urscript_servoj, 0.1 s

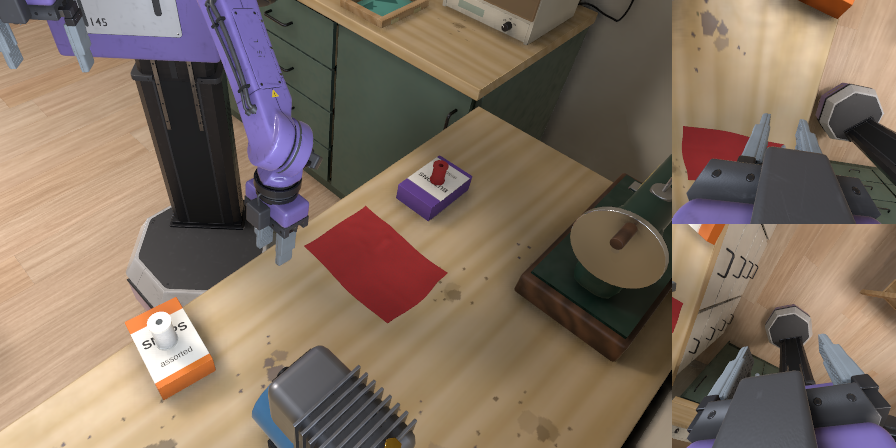R joints 148 15 62 92 113 102 -152, 419 -12 322, 0 0 -100, 0 -100 0, 94. L joints 133 -9 -23 90 53 -57 -64, 563 317 81, 8 -8 -99, -70 -71 0, 38. Torso joints 749. Camera 1099 400 763, -66 2 -75, -2 100 4
servoj([2.5751, 0.2536, 1.0771, 1.6060, 1.9776, 1.7770, -2.6489]) # right
rq_move(0) # right
servoj([2.3205, -0.1600, -0.3944, 1.5701, 0.9258, -0.9987, -1.1172]) # left
rq_move(151) # left
set_torso([0.749])

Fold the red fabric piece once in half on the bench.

servoj([2.5758, 0.2543, 1.0771, 1.6071, 1.9773, 1.7766, -2.6485]) # right
servoj([2.3440, -0.1234, -0.4464, 1.6907, 0.9089, -0.9438, -1.2599]) # left
rq_move(158) # left
